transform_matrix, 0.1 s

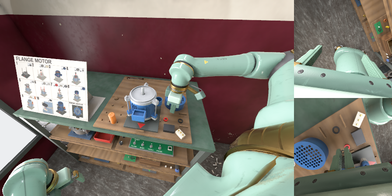R 366 -335 946, 0 0 -100, -52 86 -1, 9. L 402 191 749, 0 0 -100, 0 -100 0, 110. Base. Head -34 43. Camera 158 -47 1324, 61 -41 -68, -56 -83 0
right matrix: -0.857 -0.516 0.004 0.366 -0.516 0.857 -0.004 -0.335 -0.001 -0.006 -1.000 0.946; gripper: 0.009
left matrix: 1.000 0.000 -0.001 0.402 0.000 -1.000 0.000 0.191 -0.001 0.000 -1.000 0.749; gripper: 0.110
base: 0.000 0.000 0.000
head: -0.593 0.742

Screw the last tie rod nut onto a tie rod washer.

right matrix: -0.572 -0.821 -0.005 0.370 -0.821 0.572 -0.003 -0.321 0.005 0.002 -1.000 0.975; gripper: 0.000
